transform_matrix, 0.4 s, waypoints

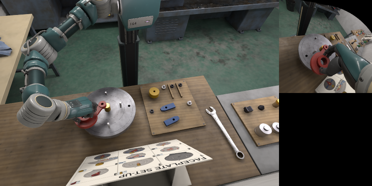R 493 -337 157, -2 1 -100, -46 89 1, 43, tips 14 16 124, 23 75 126, 6 73 126, -10 43 56, -22 42 51. Base. Camera 840 -230 734, -55 19 -82, 30 95 2
matrix: -0.886 -0.463 -0.019 0.493 -0.463 0.886 0.005 -0.337 0.015 0.014 -1.000 0.157; gripper: 0.043; thumb: 0.014 0.016 0.124; index: 0.023 0.075 0.126; middle: 0.006 0.073 0.126; ring: -0.010 0.043 0.056; little: -0.022 0.042 0.051
base: 0.000 0.000 0.000

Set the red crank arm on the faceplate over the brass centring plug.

matrix: -0.596 -0.803 -0.032 0.467 -0.803 0.596 -0.001 -0.292 0.020 0.025 -0.999 0.161; gripper: 0.028; thumb: 0.017 0.049 0.116; index: 0.022 0.057 0.121; middle: 0.006 0.057 0.120; ring: -0.010 0.044 0.055; little: -0.021 0.042 0.051
